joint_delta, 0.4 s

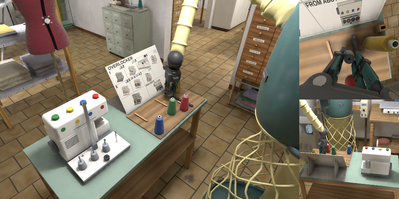R joints 120 31 15 122 -108 -36 142, 590 -305 90, 10 -14 -99, -82 -57 0, 27. Torso joints 780. Camera 402 705 794, 24 -76 -61, -95 -30 0

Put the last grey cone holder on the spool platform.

R493447539485543496478490
